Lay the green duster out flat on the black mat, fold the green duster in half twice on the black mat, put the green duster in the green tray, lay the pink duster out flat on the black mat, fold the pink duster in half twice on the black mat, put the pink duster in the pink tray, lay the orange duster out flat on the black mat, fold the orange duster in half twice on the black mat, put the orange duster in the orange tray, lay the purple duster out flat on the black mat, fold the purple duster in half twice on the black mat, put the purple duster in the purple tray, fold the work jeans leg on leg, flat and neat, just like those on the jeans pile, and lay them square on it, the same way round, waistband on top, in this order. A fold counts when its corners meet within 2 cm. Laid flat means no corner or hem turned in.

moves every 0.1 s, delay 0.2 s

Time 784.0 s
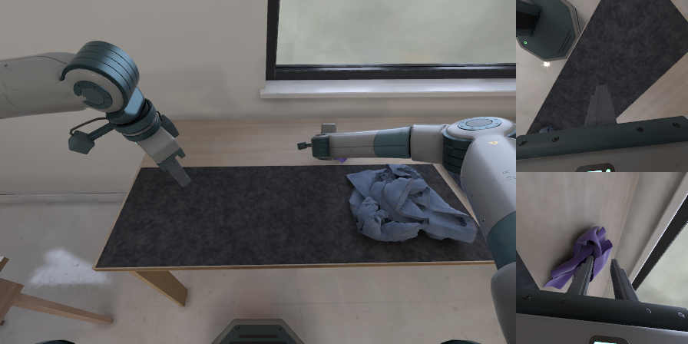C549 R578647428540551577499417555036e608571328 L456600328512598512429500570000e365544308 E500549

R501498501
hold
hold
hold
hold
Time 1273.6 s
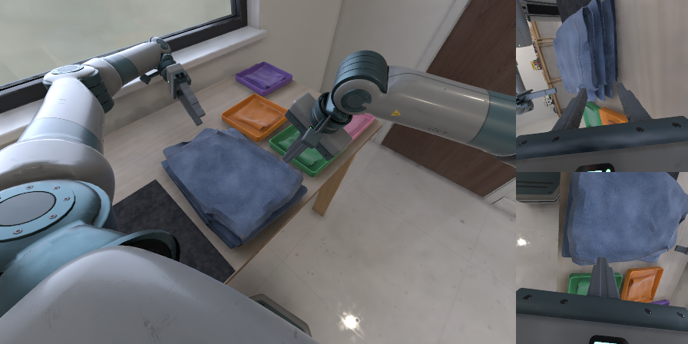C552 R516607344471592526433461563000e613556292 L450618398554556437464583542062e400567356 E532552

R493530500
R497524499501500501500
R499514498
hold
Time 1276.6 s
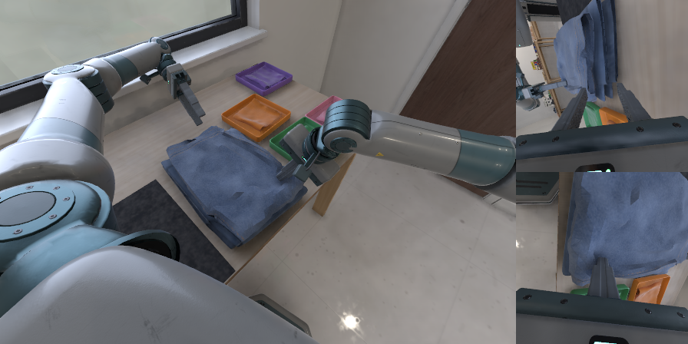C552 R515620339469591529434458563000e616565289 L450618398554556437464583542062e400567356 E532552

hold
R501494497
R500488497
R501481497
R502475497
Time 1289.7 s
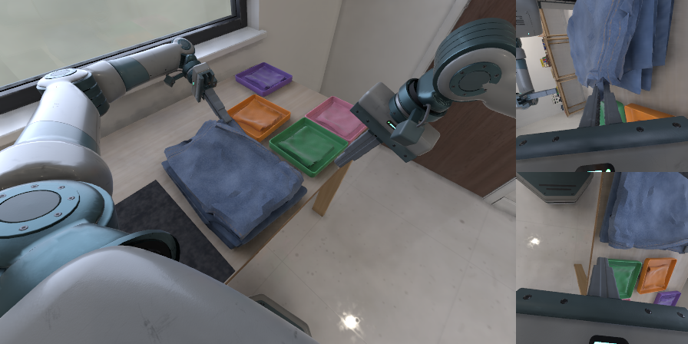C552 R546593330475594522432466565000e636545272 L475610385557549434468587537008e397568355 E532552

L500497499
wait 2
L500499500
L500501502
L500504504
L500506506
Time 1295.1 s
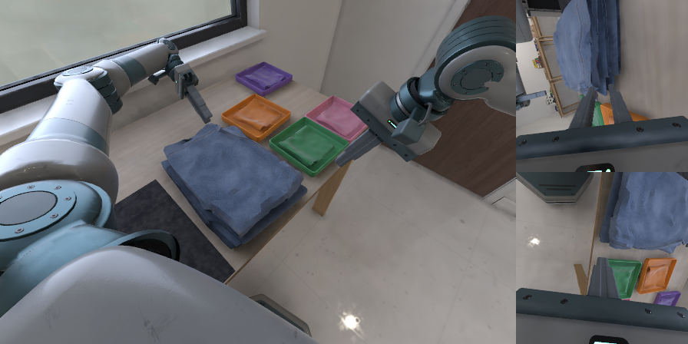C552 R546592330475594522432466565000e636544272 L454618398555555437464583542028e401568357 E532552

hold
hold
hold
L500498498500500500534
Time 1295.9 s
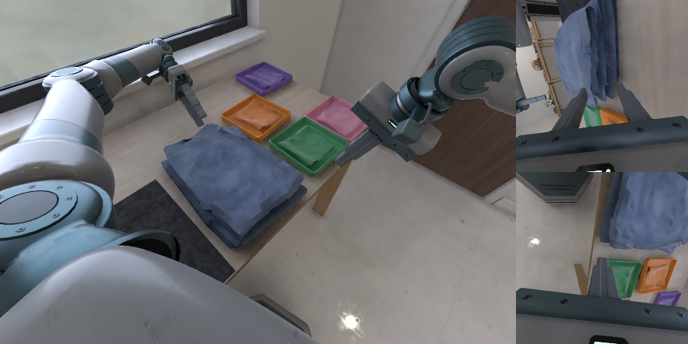C552 R546592330475594522432466565000e636544272 L451618397554556437464583542062e399568356 E532552

hold
L506502503
L511507509
L518512516
L521516521
L521516519e554504521
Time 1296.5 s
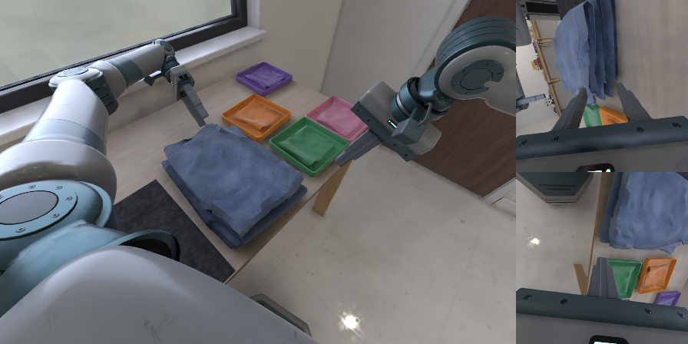C552 R546592330475594522432466565000e636544272 L453620399554555437464583542062e405569359 E532552

L517512515
L510506509501500501500
hold
hold
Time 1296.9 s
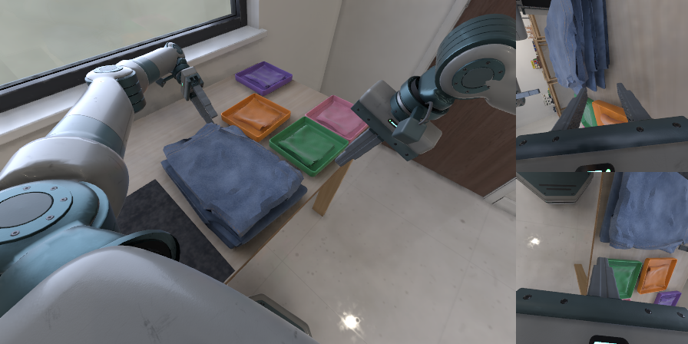C552 R546592330475594522432466565000e635544272 L459624405554555436464583542062e418570364 E532552

hold
hold
hold
hold
hold
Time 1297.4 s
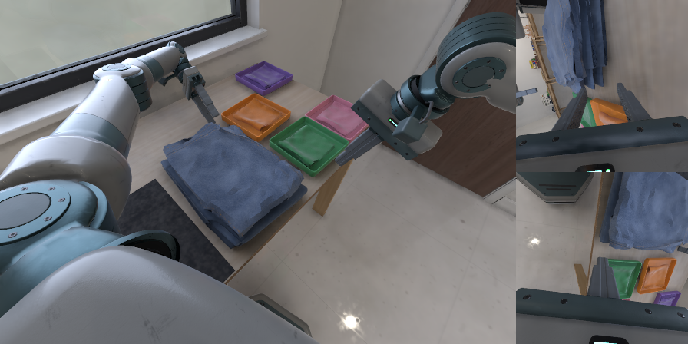C552 R546592330475594522432466565000e635544272 L459624406554556437464583542062e420569365 E532552

L501499496
hold
hold
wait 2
L499494496e499495500
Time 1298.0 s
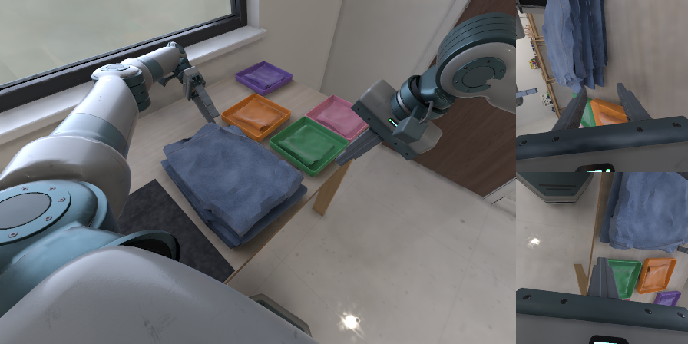C552 R546592330475594522432466565000e635544272 L459625406554556437464583542062e419569364 E532552

L496490493
L494485490
L492482488
L492482485
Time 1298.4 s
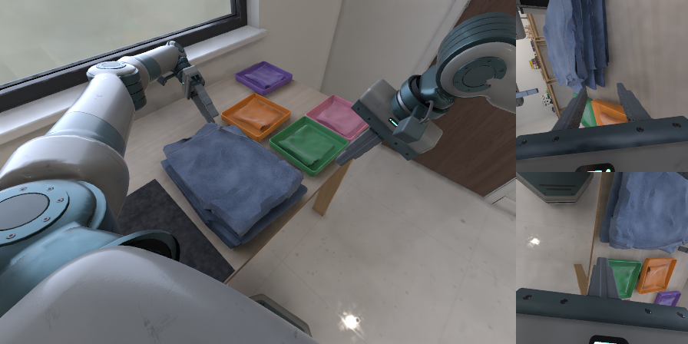C552 R546592330475594522432466565000e635544272 L458622405554556437464583543062e415567363 E532552

L491484482
L493488479
L496492477
L501494475
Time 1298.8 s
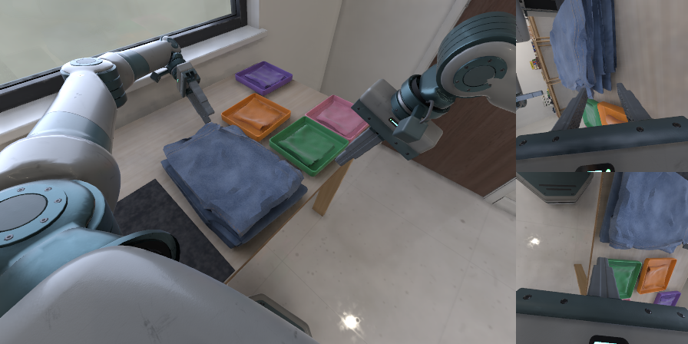C552 R546592330475594522432466565000e636544272 L456618400554556437464583543062e405564360 E532552

L505496475
L510496476
L513497478
L515497480
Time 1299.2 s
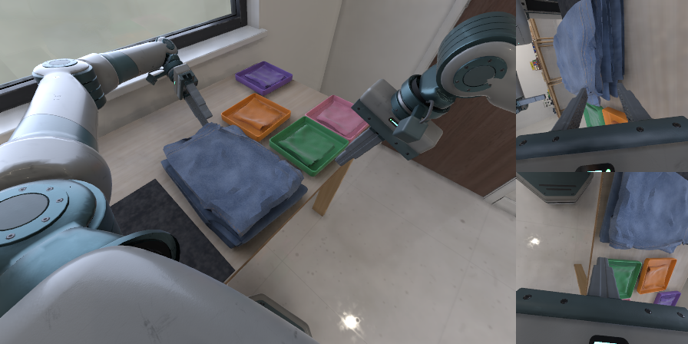C552 R546592330475594522432466565000e636544272 L457617393554556437464583543062e396563355 E532552

L516498482
L514498485
L511498488
L507498492
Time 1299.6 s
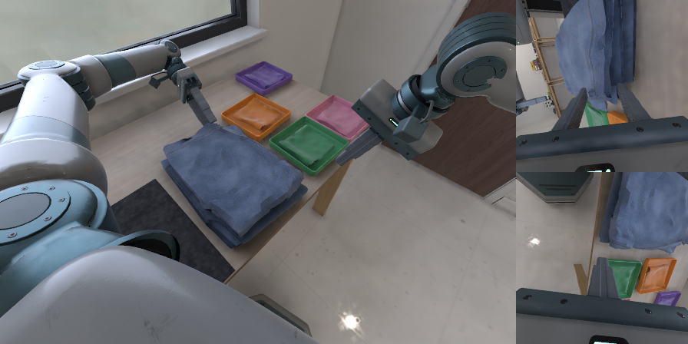C552 R546592330475594522432466565000e636544272 L461616387554556437464583543062e392563353 E532552

hold
hold
hold
hold
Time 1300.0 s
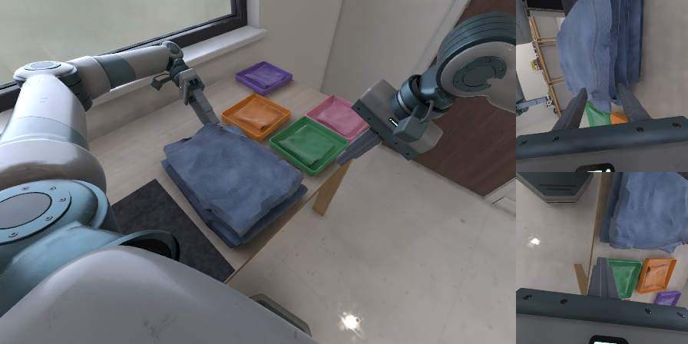C552 R546592330475594522432466565000e636544272 L463616386554556437464583542062e392563352 E532552

hold
hold
L500499500
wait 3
L502498497
L503498496
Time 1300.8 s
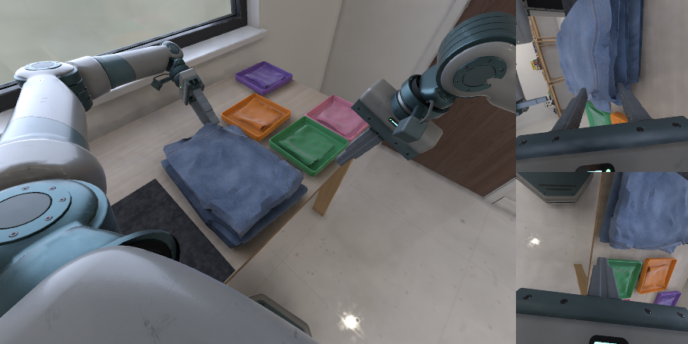C552 R546592330475594522432466565000e636544272 L463616386554556437464583542062e392563352 E532552

L504498494
L505499493
L506499491
L506499491
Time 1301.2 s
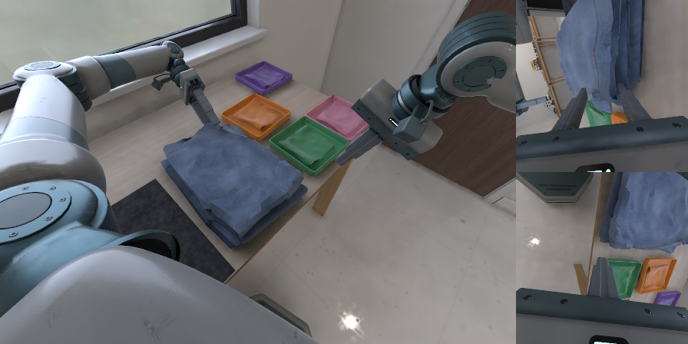C552 R546592330475594522432466565000e636544272 L464616385554556437464583543062e391563352 E532552

L506499491499500499500
L506499491
L505498492
L505498494
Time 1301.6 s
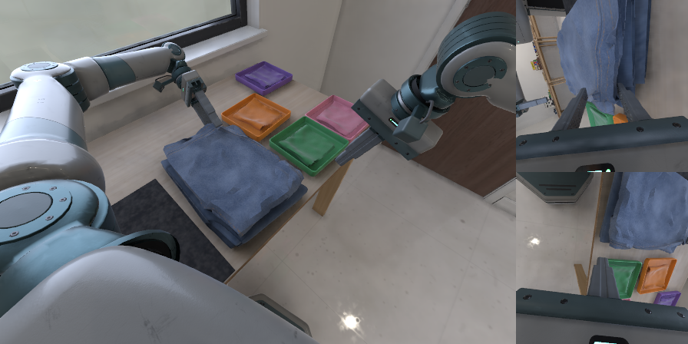C552 R546592330475594522432466565000e636544272 L466616383554555437464583542062e390563351 E532552

L503498496
hold
hold
hold
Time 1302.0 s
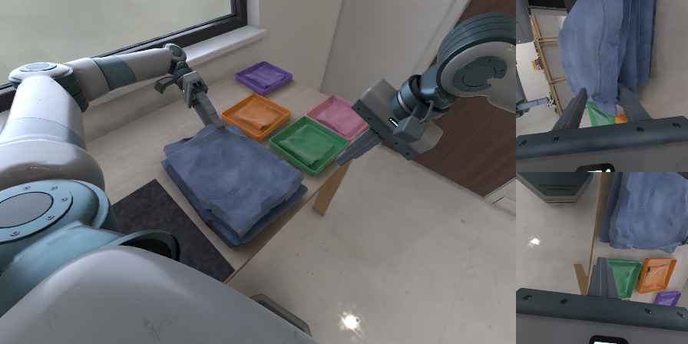C552 R546592330475594522432466565000e636544272 L467616382554555436464584542062e390563351 E532552

L498499500
L496499503e505498503
L493499507
L491498510
L489499512
L488499512
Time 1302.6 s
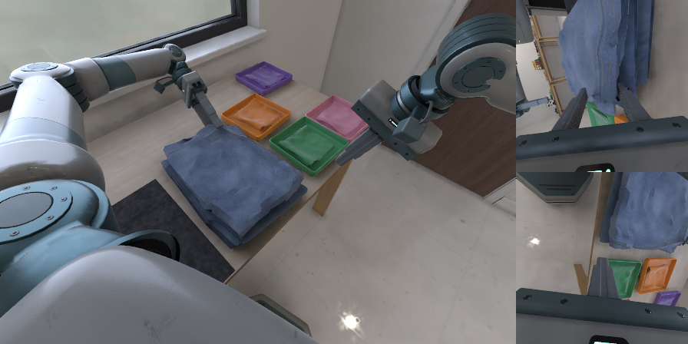C552 R546592330475594522432466565000e636544272 L465617383554555436464584542062e391563352 E532552

L488499512500500500500
L488499512
L488499513
L488499514
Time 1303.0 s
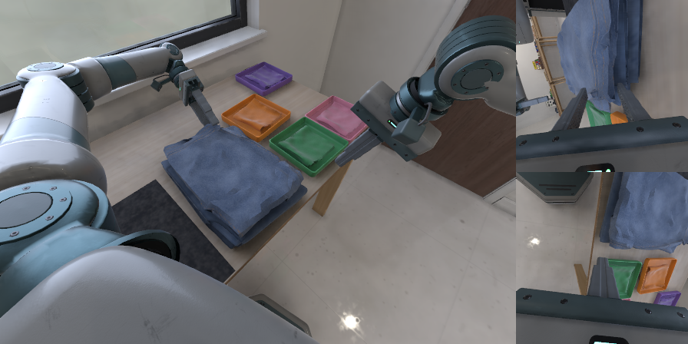C552 R546592330475594522432466565000e636544272 L462617387554555436465584542062e393564353 E532552

L490499515
L492500515
L494502516
L496503515
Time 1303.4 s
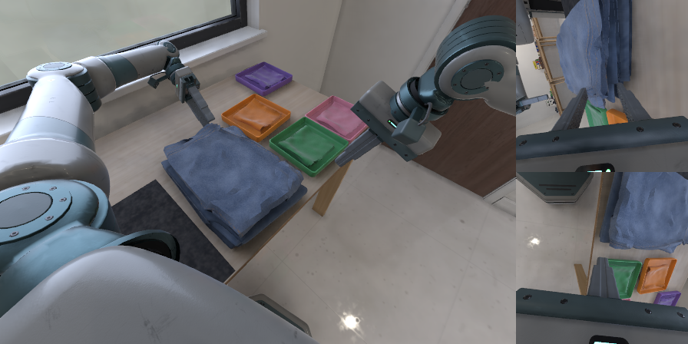C552 R546592330475594522432466565000e636544272 L458617392555554436465584541062e397564355 E532552

L498503512
L499503509
hold
hold
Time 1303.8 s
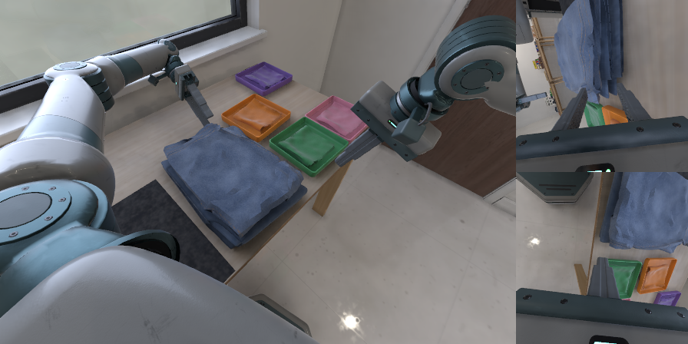C552 R546592330475594522432466565000e636544272 L456618397555554436465584541062e403566358 E532552

hold
hold
hold
R499498497500500500540 L497493501502500502538
R497496496500500500540 L494486502505500504500
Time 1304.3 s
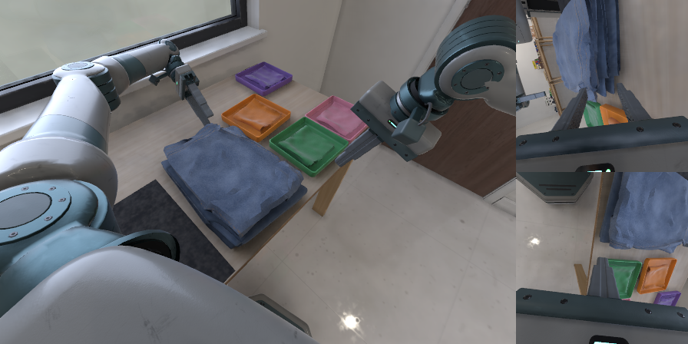C552 R546592330475594522432466565000e636544272 L456619398554555436464584542062e404566359 E532552

R495494493501500500540 L490477501508500507500
R493493491501500500540 L488470499511500509500
R491493490500500500540 L488466495513500510500e472471487
R491493490500500500540 L491465492514500511500
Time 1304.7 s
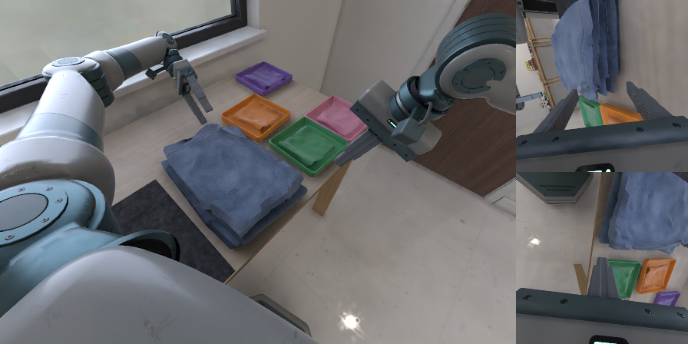C552 R544591329475594523432466565006e635543272 L454614399551562440459578547100e399561357 E532552

R491493490500500500540 L495465489514500511500
R491492489500500500540 L498465486514500511500
R491492489500500500524 L502466483513500511500
R491493490 L505469481513500510500
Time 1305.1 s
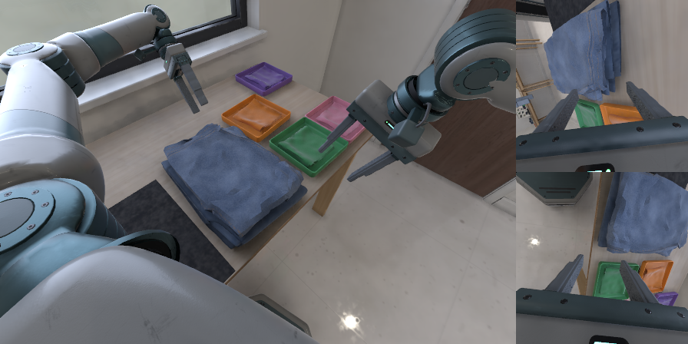C552 R542589326475594523432466565086e634542273 L452603397542576451451565558100e390553351 E532552

R493494492 L506475482510500508500
R495496494 L505482485507500506500
R497497496 L504489490
L502494494502500502500
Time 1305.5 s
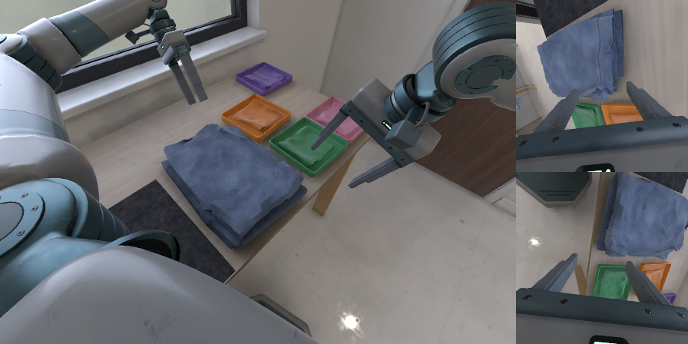C552 R539588324475594523432466565100e633540275 L453595392534586461445552565100e384549348 E532552

hold
hold
hold
hold
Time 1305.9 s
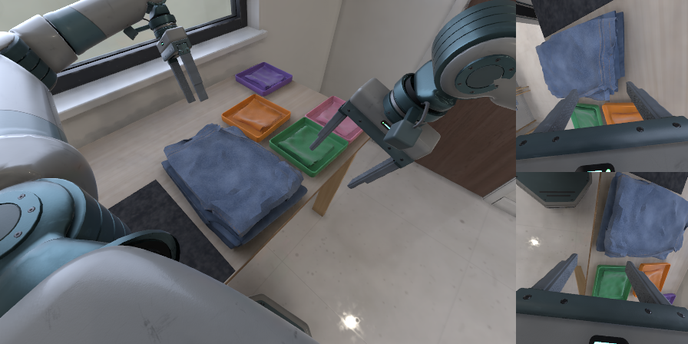C552 R539588324475594523432466565100e633540275 L453594391532587462444550566100e384549347 E532552

L499492494501500501500
L496485488502500502500
L493477481504500503500
L490472476505500504500
L488469473506500504500
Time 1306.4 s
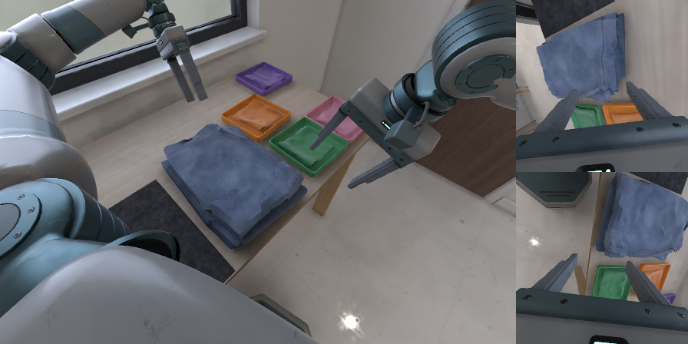C552 R539588323475594523432466565100e633540275 L453592389531588463443548567100e382548345 E532552

L486467473506500505500
L487467473506500505500
L487467473505500505500
L489472477504500504500
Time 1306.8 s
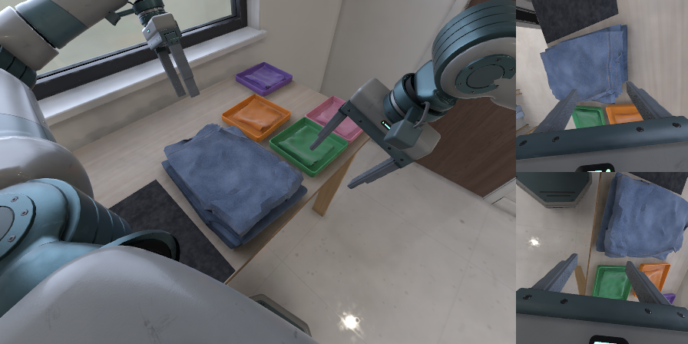C552 R539587324475594523432466565100e633540275 L449582381527591469441541569100e377546341 E532552

L491480481503500503500
L494488488
L498494493
hold
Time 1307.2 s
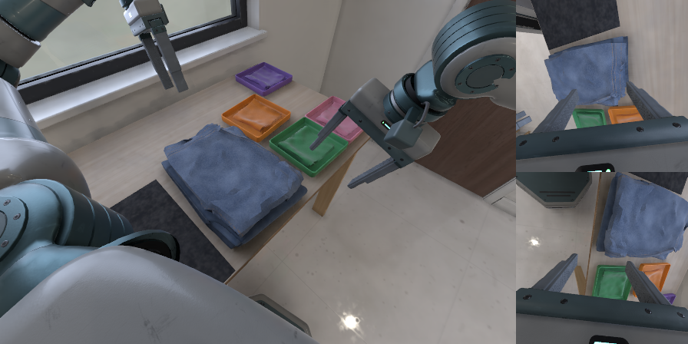C552 R539588324475594523432466565100e633540275 L446574375523594474439535571100e374545338 E532552

hold
L500498498
hold
hold
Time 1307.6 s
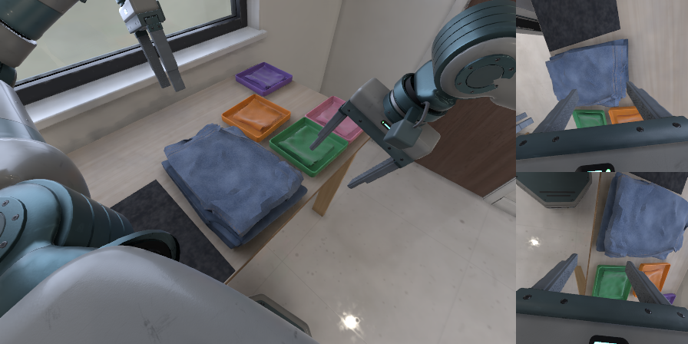C552 R539588324475594523432466565100e633540275 L445573374523594474439534571100e374545338 E532552

hold
hold
hold
hold
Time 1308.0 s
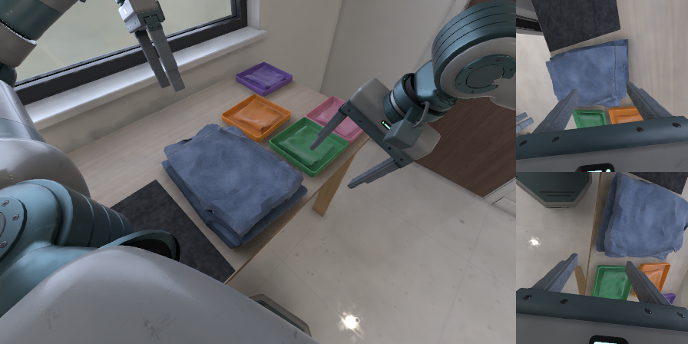C552 R539588324475594523432466565100e633540275 L445573374523594474439534571100e374545338 E532552

hold
hold
hold
hold
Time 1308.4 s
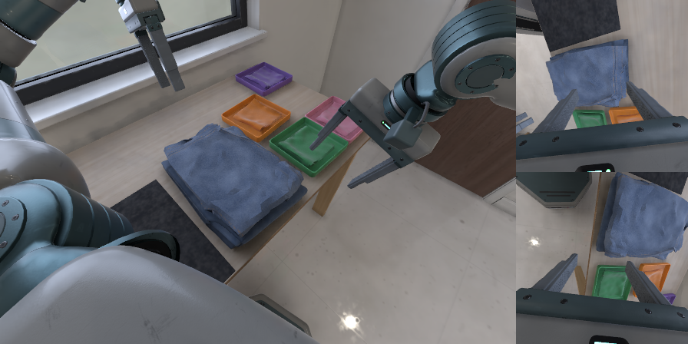C552 R539588324475594523432466565100e633540275 L445573374523594474439534571100e374545338 E532552

done
